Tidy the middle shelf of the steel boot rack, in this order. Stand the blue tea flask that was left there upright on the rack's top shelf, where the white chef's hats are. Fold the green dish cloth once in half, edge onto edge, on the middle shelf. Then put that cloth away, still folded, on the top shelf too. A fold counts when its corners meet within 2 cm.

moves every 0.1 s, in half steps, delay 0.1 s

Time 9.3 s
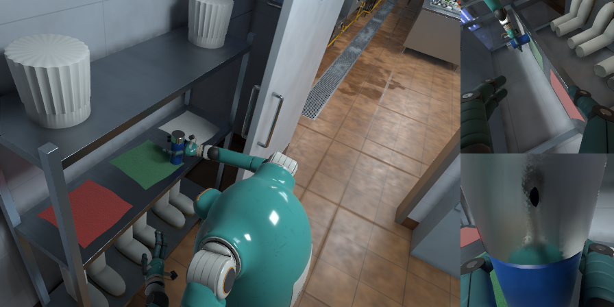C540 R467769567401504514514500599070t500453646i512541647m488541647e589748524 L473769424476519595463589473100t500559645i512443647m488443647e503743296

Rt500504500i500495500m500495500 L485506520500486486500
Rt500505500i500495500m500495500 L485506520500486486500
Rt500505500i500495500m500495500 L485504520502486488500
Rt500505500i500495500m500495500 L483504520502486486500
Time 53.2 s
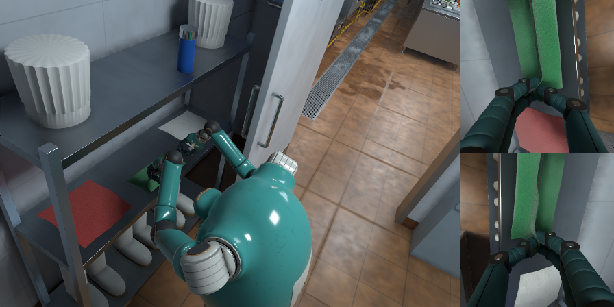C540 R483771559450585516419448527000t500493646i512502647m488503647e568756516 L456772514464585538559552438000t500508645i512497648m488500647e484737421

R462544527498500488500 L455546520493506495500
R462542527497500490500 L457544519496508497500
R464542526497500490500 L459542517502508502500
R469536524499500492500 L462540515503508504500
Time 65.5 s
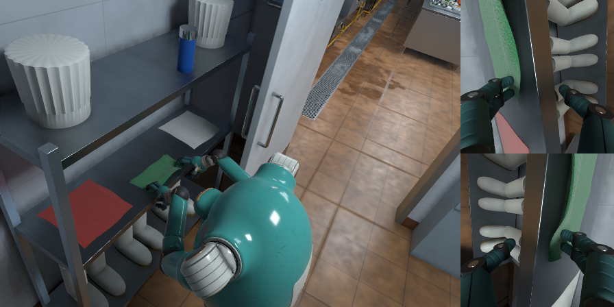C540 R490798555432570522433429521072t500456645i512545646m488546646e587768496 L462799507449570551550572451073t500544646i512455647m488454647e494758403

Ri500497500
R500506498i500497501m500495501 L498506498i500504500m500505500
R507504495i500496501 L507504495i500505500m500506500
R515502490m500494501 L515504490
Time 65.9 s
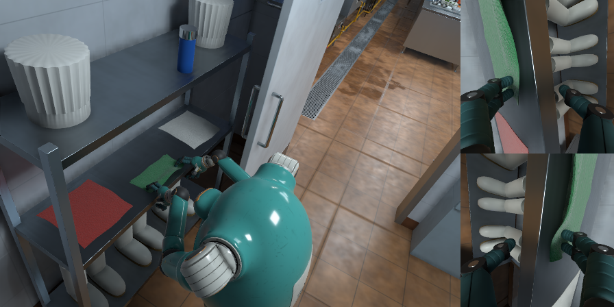C540 R490798554432570522433428521073t500456645i512546647m488546647e588768495 L463799506449570551550572451073t500544646i512454647m488454647e495759402

R526502485i500495500e518506482 L526504485i500506499m500507499
R531502480i500495500m500493500 L531504480m500508499
R533504478i500495500m500493500 L533504478i500506500
R533504480i500495500 L531504480i500506500m500507500
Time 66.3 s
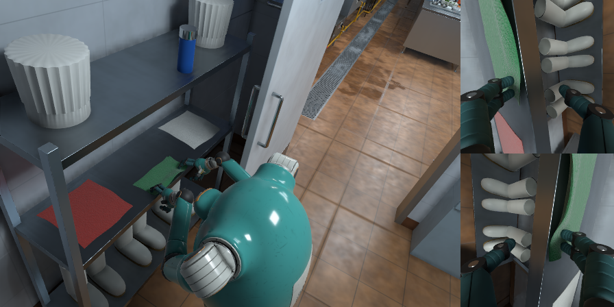C540 R496798551432570522433428521071t500456645i512544647m488545647e593769491 L469798503449570551550572451071t500544646i512456646m488456646e498762399

R526504485i500495500m500493500 L526504485
R518506488m500493499 L518506488
R513506492 L511506491m500506501
R511504493 L507504493
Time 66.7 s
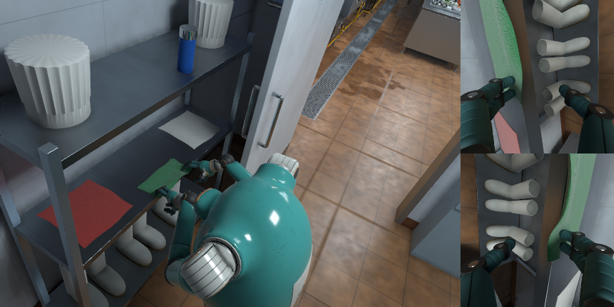C540 R500798549432570522433428521070t500456645i512543647m488543646e597769489 L473798501449570551550572451070t500544646i512457646m488457646e500764397

R506496497 L505496495
R502488500500500500500i500496499m500494500 L500488498500500500500
R498488502501500506500 L498488502503500504500m500505500
R496490499503500510500i500501500m500499500 L498490502507500509500i500498501m500501500
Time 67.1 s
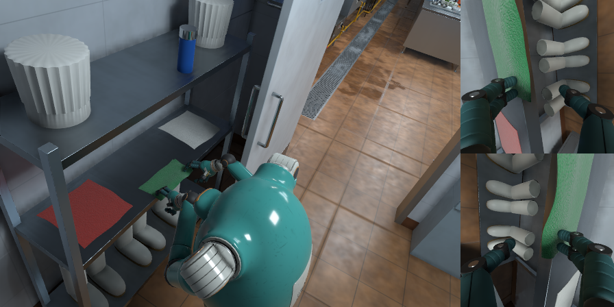C540 R501796548431569522435427521066t500456645i512539646m488538646e598769488 L473796500448569551549573452066t500544646i512461646m488462647e500764396

R496494497506498517500i500503500m500504500 L500494502513500512500i500496501m500496500
R494494499507498523500i500504500m500505500 L497494504518500516500i500496500m500495500
R494496499509500527500 L497494506521500521500
R492494499510500532500 L497494508523500523500
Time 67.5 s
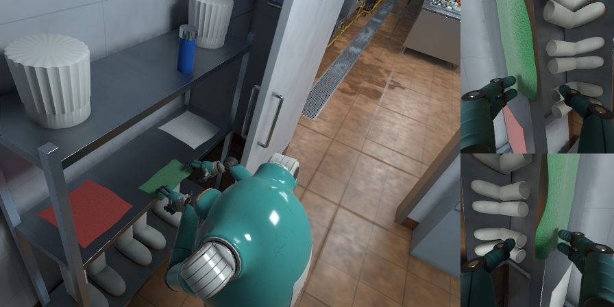C540 R499794548421556525447417517069t500456645i512542646m488542646e601769484 L472795501441556558540583461070t500544646i512457647m488458647e501766393

R494494497510500532500 L499494508523500523500
R494494497510500532500 L499494508521500521500e497502490
R494496499509500527500 L499496506520502519500
R496498499505500521500 L499496504516502514500
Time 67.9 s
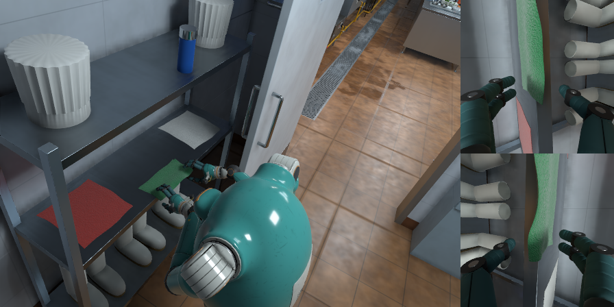C540 R498792548411535529466406510070t500456645i512543646m488542646e605769480 L472793503434536566525593475070t500544646i512457646m488458647e501766391

R498500500 L500500502509500509500
hold
L500500500500500500500
hold
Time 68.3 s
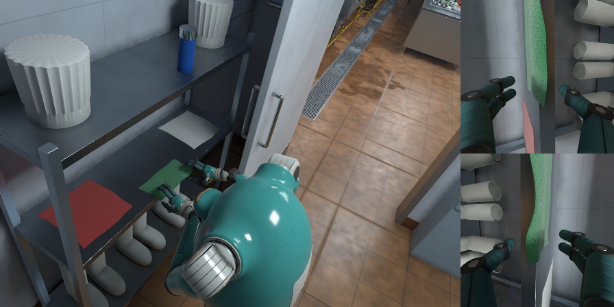C540 R498792548409531529470405510070t500456645i512543646m488542646e605769480 L472792504433530567522595479070t500544646i512457646m488458647e501767391

hold
R489500507t500504500i500495500m500496500 L487502506t500496500i500504500m500504500
R478500513t500505500m500495500 L478502511t500495500i500505500m500505500
R483500510502500500500t500505500i500495500 L485502510i500505500
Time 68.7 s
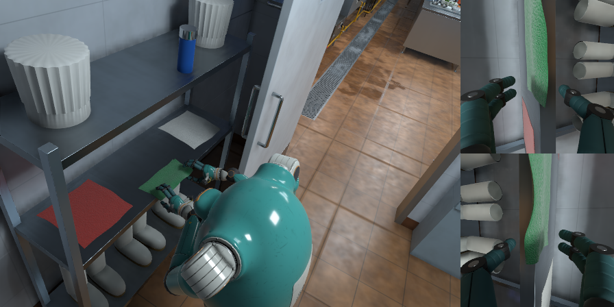C540 R495792550409531529471405510065t500458645i512540646m488540646e603769482 L469793505432531567522595479065t500542646i512459646m488460647e500766392

Rt500505500i500495500m500495500 Lt500495500i500505500m500505500
R504502499500500500500t500505500i500495500m500495500 Lt500495500i500505500m500505500
Rt500505500i500495500m500495500 Lt500495500i500505500m500505500
R502500498t500505500i500495500m500495500 L502500498t500495500i500505500m500505500
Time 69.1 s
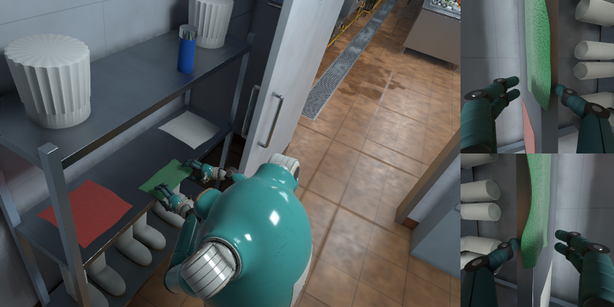C540 R495792550409531529471405509054t500464645i512535646m488535646e603769482 L469793505433531567522595479054t500536646i512465646m488465647e500766392

Rt500505500i500495500m500495500 Lt500495500i500505500m500505500
R502500498t500505500i500496500m500495500 Lt500494500i500505500m500505500
Rt500505500i500496500m500495500 L502500498t500494500i500505500m500506500
Rt500505500i500496500m500495500 Lt500494500i500505500m500506500
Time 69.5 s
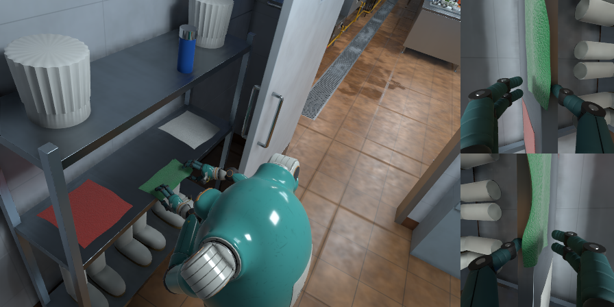C540 R495792550409531529471405509043t500470646i512530646m488529646e603769482 L469793505433531567522595479043t500530646i512470647m488471647e500766392

R502500498t500505500i500496500m500495500 L502502498t500494500i500505500m500506500
Rt500505500i500496500m500495500 Lt500494500i500505500m500506500
Rt500505500i500496500m500496500 L502500498t500494500i500505500m500506500
R502500500t500505500i500496500m500496500 Lt500494500i500505500m500506500
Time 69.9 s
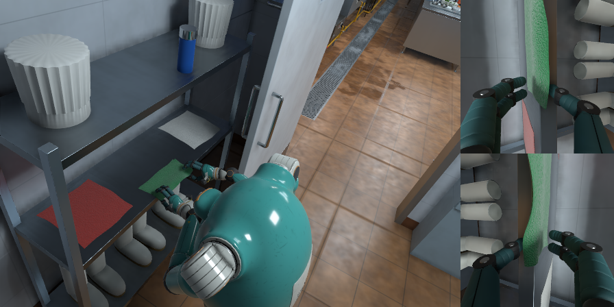C540 R496792549409531529471405509032t500476645i512525646m488524646e604769482 L470793504433531567522595479029t500523646i512476647m488478647e500766392

R502500498t500505500i500496500m500496500 L502500500t500494500i500505500m500506500
Rt500505500i500496500m500496500 L502500500t500494500i500505500m500506500
Rt500505500i500496500m500496500 L502500500t500494499i500505500m500506499
R502502500t500505500i500496500m500496500 Lt500494499i500505500m500506499
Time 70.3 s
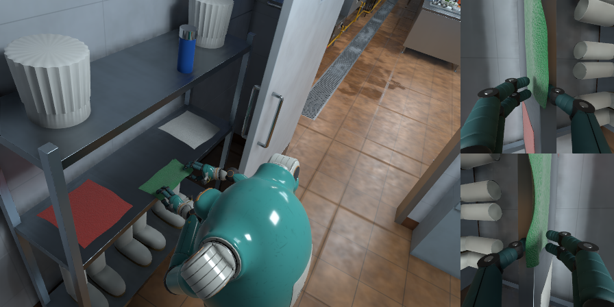C540 R496792549409531529471405509021t500482645i512521646m488519646e604769482 L470793504433531567522595478017t500517646i512481647m488485647e501766391

R502502498t500505500i500496500m500496500 L502500498t500494500i500505500m500506500
R502500498t500505500i500496500m500496500e499502494 Lt500495500i500505500
R502500498t500505500i500496500m500496500e497502494 Lt500495500i500505500m500504500
Rt500505500i500496500m500496500 L500500500t500495500i500505500m500505500
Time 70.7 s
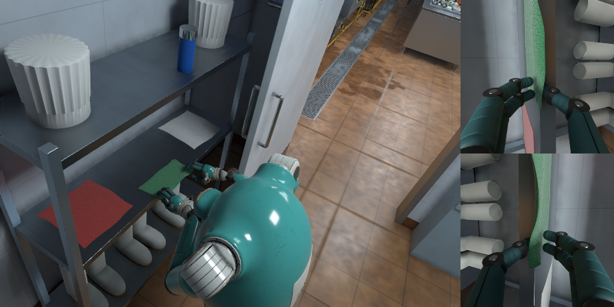C540 R496792549409531529471405509011t500488645i512516646m488515646e604769481 L470793504433531567522595478005t500511646i512487647m488490647e501766391

Rt500505500i500496500m500496500 L502500500t500495500i500505500m500505500
Rt500505500i500496500m500496500 Lt500494500i500505500m500505500
Rt500505500i500496500m500496500 L500500500t500493499i500505500m500507499
Rt500505500i500496500m500495500 Lt500492499i500506500m500503499
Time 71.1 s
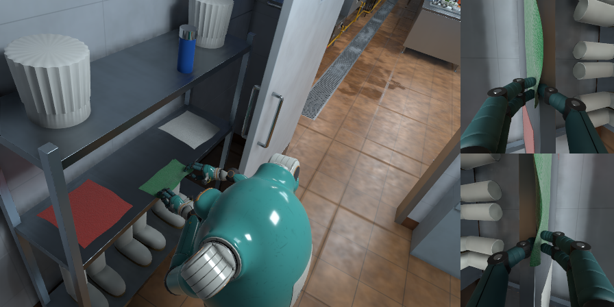C540 R497792549409531529471405509002t500493646i512512646m488511647e604769481 L471793504433531567522595479000t500508647i512491647m488491648e501766391

Rt500505500i500495500m500495500 Lt500497498i500507499
Rt500506499i500495500m500494499 Li500508499
R500500500t500502499i500494500m500492499 Lt500490496i500507497m500508497
R500500500i500493499m500497498 Lt500481491i500513494m500515494
Ri500491498 Lt500472485i500519490m500521490
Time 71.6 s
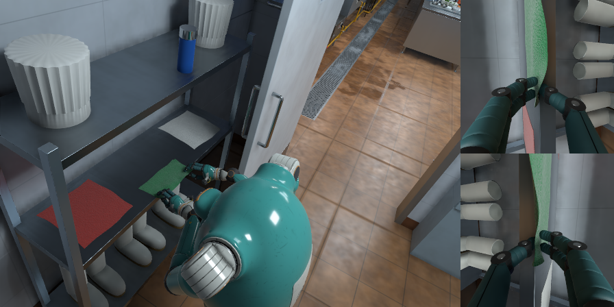C540 R497792549409531529471405509001t500492647i512510648m488510648e604769481 L471793504433531567522595479000t500508647i512493648m488491648e501766391

Ri500491498 Lt500470482i500521488m500523488
Rm500497499
Rt500510496i500493497m500493498 Lt500471483
Rt500519490i500486493m500486494
Rt500527484i500480489m500479490 Lt500472483
Rt500528483i500478488m500479489
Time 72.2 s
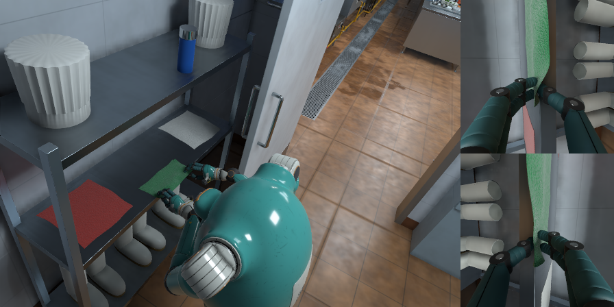C540 R497792549409531529471405509000t500493647i512509648m488510647e604769481 L471792504433530567522595479000t500507647i512493647m488492648e501766391

Rm500479490
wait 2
R500500500 L498502500
R500490500500502500500 L496490499500504500500
R498476498500504500500 L496478497500508500500
R497460496500508500500 L495464495500514500500
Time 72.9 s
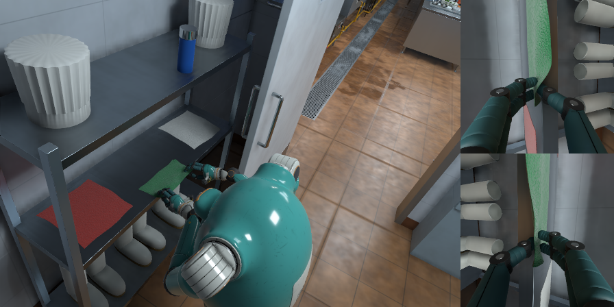C540 R497790549410531530471405510000t500493646i512509648m488510647e604769480 L471790504434530569521595478000t500506646i512493647m488494647e500767390

R496450497500510500500 L497454496500518500500
R497444496500512500500 L497444494500520500500t500478488i500517492m500516492e451494473
R497440496500512498500 L497440494500522500500t500484492i500512495m500511495e443490476
R497438496500514498500 L497438496500522500500t500485493i500511495m500510496e440486478
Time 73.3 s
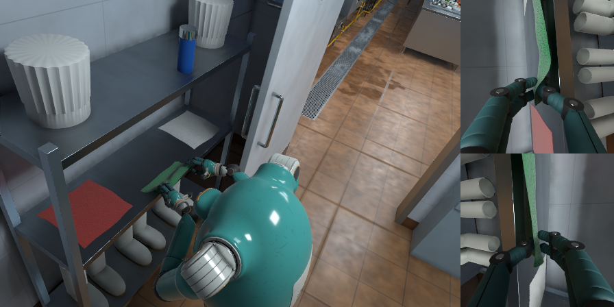C540 R496778548412531537471405512000t500493646i512509648m488510647e599771474 L470778503445530578518595475000t500506647i512492647m488494647e490766384

R499438496500514500500 L497440496500522500500
R497440496500512500500e459510474 L497442496500522500500i500512495
R498450498500510500500e462508481 L497452496500520500500
R498470498 L496470497
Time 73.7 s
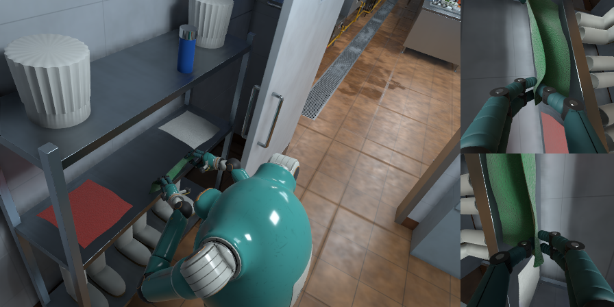C540 R496766547416531545472405515000t500493646i512508648m488510647e591773469 L470766502458530586513595473000t500506647i512492648m488494647e478761381

R500492500
hold
L500500500
hold
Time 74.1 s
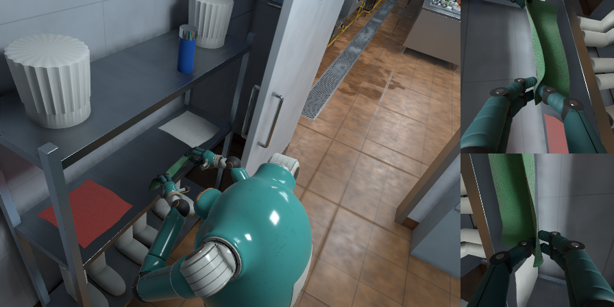C540 R496765547416531545472405515000t500493646i512508648m488510647e590774468 L470765502459530586513595473000t500506647i512492648m488494647e477761380

hold
R500500500500502500500
hold
hold
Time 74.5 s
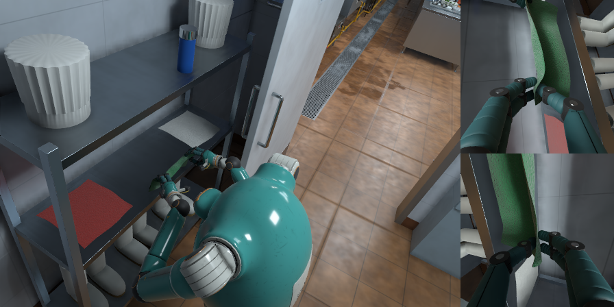C540 R496765547417531546473405515000t500493646i512508648m488510647e590774468 L470765502459530586513595473000t500506647i512492648m488494647e477761380

hold
hold
hold
hold
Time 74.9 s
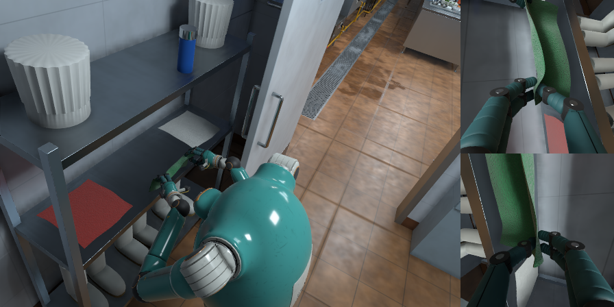C540 R495764547417531546473405515000t500493646i512508648m488510647e590774468 L470765502459530586513595473000t500506647i512492648m488494647e477761380

hold
hold
hold
hold
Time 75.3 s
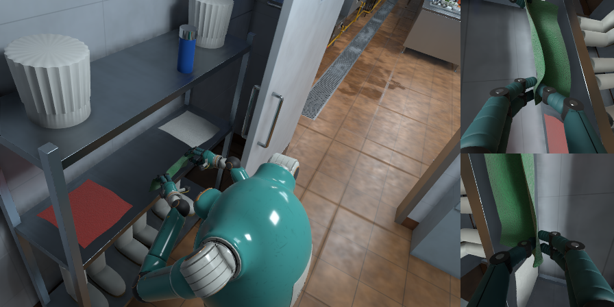C540 R495764547417531546473405515000t500493646i512508648m488510647e590774468 L470765502459530586513595473000t500506647i512492648m488494647e477761380

hold
hold
hold
hold
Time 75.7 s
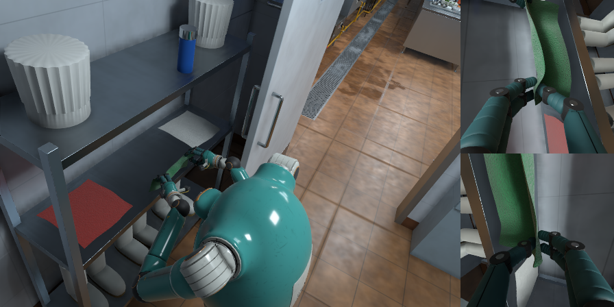C540 R495764547417531546473405515000t500493646i512508648m488510647e590774468 L470765502459530586513595473000t500506647i512492648m488494647e477761380

hold
hold
hold
hold
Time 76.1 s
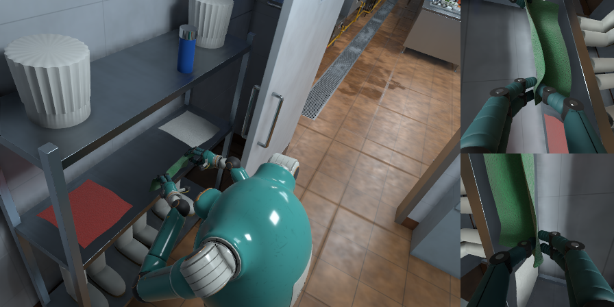C540 R495765547417531546473405515000t500493646i512508648m488510647e590774468 L470765502459530586513595473000t500506647i512492648m488494647e477761380

hold
hold
hold
hold
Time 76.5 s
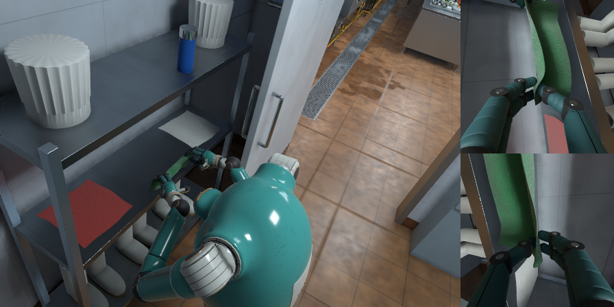C540 R495764547417531546473405515000t500493646i512508648m488510647e590774468 L470765502459530586513595473000t500506647i512492648m488494647e477761380

hold
hold
hold
hold
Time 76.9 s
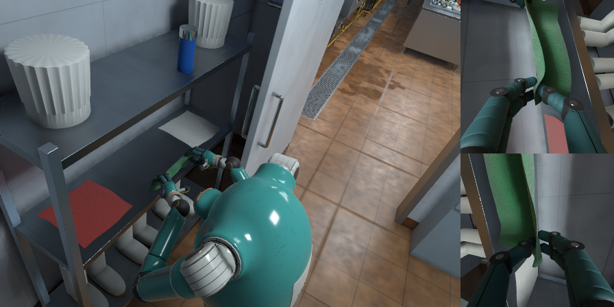C540 R495764547417531546473405515000t500493646i512508648m488510647e590774468 L470765502459530586513595473000t500506647i512492648m488494647e477761380

hold
hold
hold
hold
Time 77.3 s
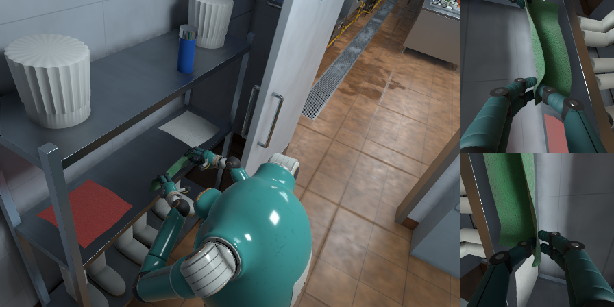C540 R495764547417531546473405515000t500493646i512508648m488510647e590774468 L470765502459530586513595473000t500506647i512492648m488494647e477761380

hold
hold
hold
hold
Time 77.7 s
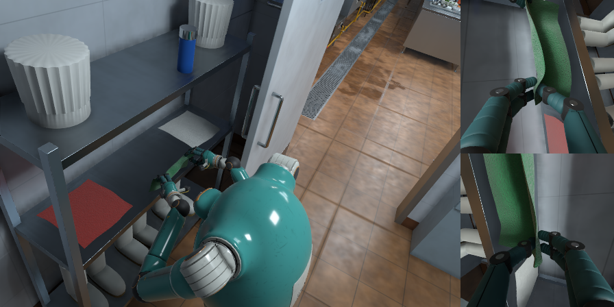C540 R495765547417531546473405515000t500493646i512508648m488510647e590774468 L470765502459530586513595473000t500506647i512492648m488494647e477761380

hold
hold
hold
hold
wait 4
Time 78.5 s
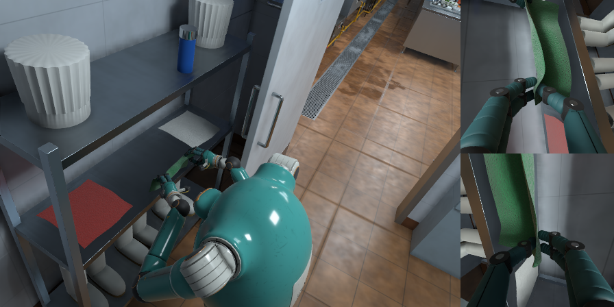C540 R495765547417531546473405515000t500493646i512508648m488510647e590774468 L470765502459530586513595473000t500506647i512492648m488494647e477761380

hold
R501478494499496496500 L499478492506504503500
R500452488497492494500 L498454486513508506500
R498430482497488490500 L499434480517512506500
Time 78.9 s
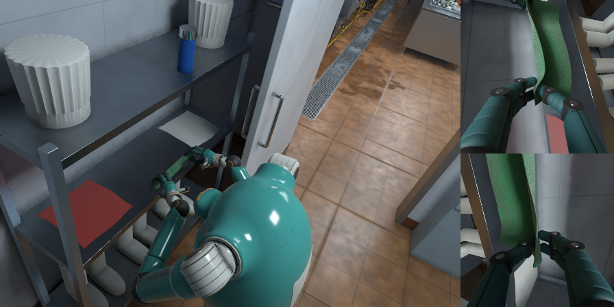C540 R495760546416534543470406515000t500493646i512508648m488510647e590774471 L470760501461525589511597477000t500506647i512492648m488494647e476761378

R499420480496486487500 L497422477519512507500e466484469
R501406478496484487500 L497408475521514507500e458478470
R501398476495482489500 L497398473519516507500e453472474
R501394476495480491500 L499396474513514506500e446462481
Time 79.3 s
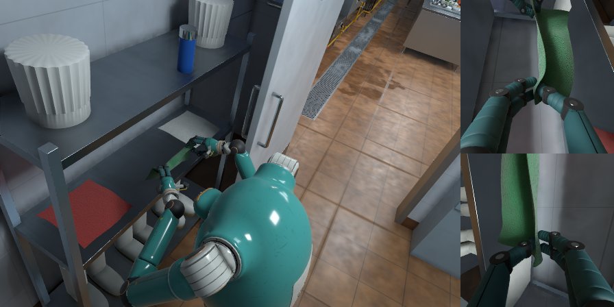C540 R495740540415542532461409514000t500493646i512508648m488510647e585770490 L470741496469511595504599490000t500506647i512492648m488494647e467756372

R503390480497478496500 L501392476509514505500e438446494
R504390482498478502500 L501392480502514502500e429430503
R506392483499476506500 L503392480494514499500e426414512
R506392485501476508500 L504390482490512499500e426398523
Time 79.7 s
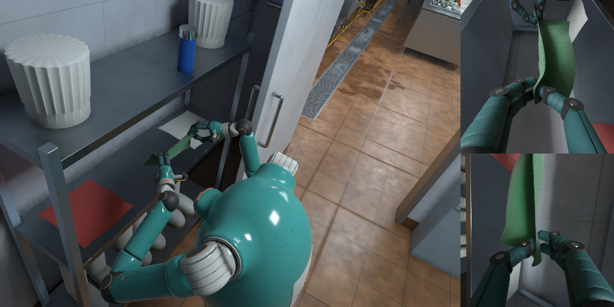C540 R496717536411542517459409508000t500493646i512509648m488510647e577760512 L470717491479508597502600492000t500506647i512492648m488494647e453742372

R508392487501476510500e491430584 L506390485486512498500e430386525
R508394487500476512500e498428576 L506392485484510498500e440378524
R508390487502476514500e482430562 L506388485484510498500
R504392488502480518500e463440548 L502390486482504496500
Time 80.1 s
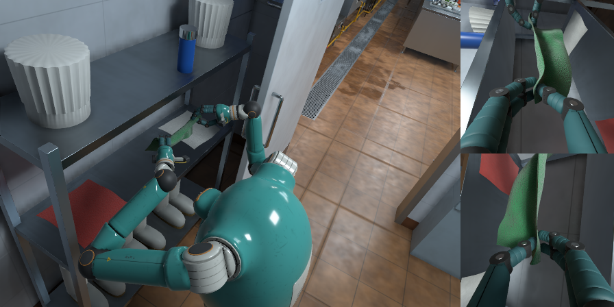C540 R498693533406533501467406501000t500493646i512509648m488510647e573745528 L472694488487519597502598481000t500506647i512492648m488494647e440716377

R502394488501486520500e461446537 L500390486483494494500
R497396490501494526500e458454529 L499390490483484494500
R495390489502500533500e457460521 L497386490483476494500
R491394489500504534500e456466514 L493392491481470491500
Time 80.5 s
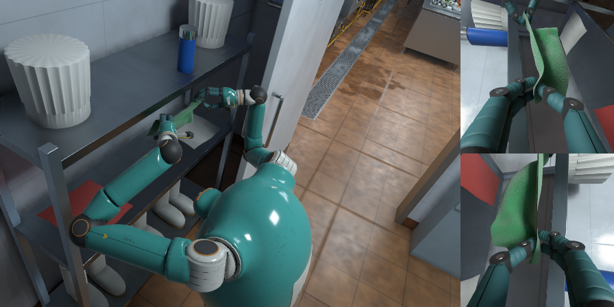C540 R497670530401516496484401498000t500493646i512509648m488510647e564734534 L471670485478532592509595470000t500506647i512492648m488494647e437690387

R491392489499506536500e454464510 L495386491483466492500
R491396489499506536500e453466508 L495388491483466492500
R491396489499506536500e451464506 L493388491483466494500
R489394489499506536500e449460503 L493390493481466493500e564370522
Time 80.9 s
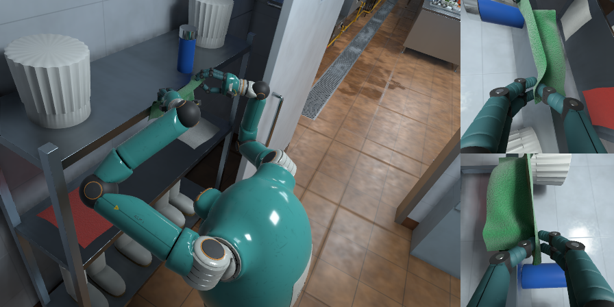C540 R495646528401490500510401499000t500493646i512508648m488510647e554726536 L470646483460545580523589461000t500506647i512492648m488494647e446662396

R485394492500506534500e449456501 L489392494482466496500e573362499
R466410502499508522500e451448504 L467406504490466499500t500484492i500513494m500512495e566388491
R442430515499512508500e457442504 L444426515499468506500t500481490i500515493m500514493e550432501
R421462530497514490500e469440506 L419464530508474513500t500479489i500517493m500515493e519482507
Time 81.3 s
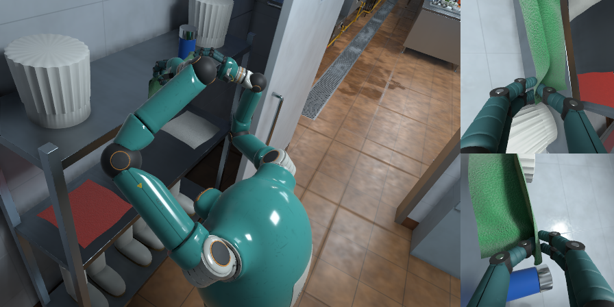C540 R488626528403475506525403499000t500493646i512508648m488510647e544715537 L463626483443552564534586461000t500506647i512492647m488494647e460639397

R410486539495512477500e477438507 L408492538515480520500t500477487i500518491m500517491
R408502542494512469500e477438505 L404508542517482522500t500475485i500520490m500519490
R408504542494512467500 L406510542517484522500t500473483i500522489m500521489
R410504543494512467500 L410510543519486523500
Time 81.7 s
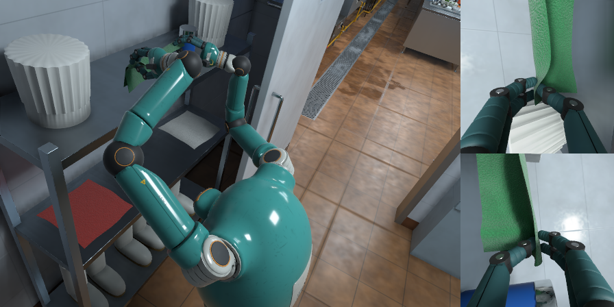C540 R468625536401495515505400501000t500493646i512508648m488510647e539701538 L443626491428536559526593476000t500506646i512492647m488494647e458643399

R408506542492512467500 L408512542519486523500
R408508542492512467500 L408514542517484520500
R412506541494512469500 L410514539515484520500e497528522
R431514533495510473500 L429520531512488516500e498524518
